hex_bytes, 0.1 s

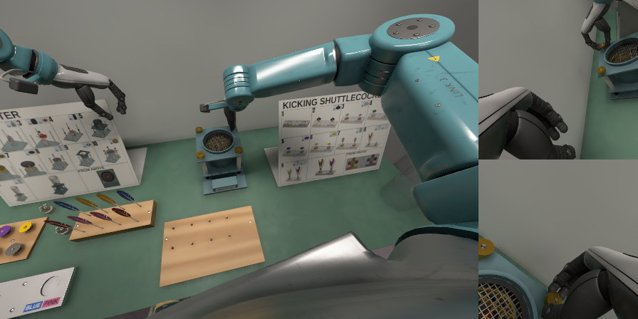R -28 380 449, 0 100 0, -10 0 99, 17, tips 14 31 125, 21 61 125, 4 63 125. L -358 283 385, 0 100 0, -57 0 -82, 19, tips 15 -30 125, 21 -64 126, 4 -64 125. Base. Head -19 53. Camera 536, 0 80 60, 100 0 0

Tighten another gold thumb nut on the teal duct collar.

8018058018007FA83DFB0800800800800800800800800800800800800800800800CBF800800800800800800800800800800800800800800
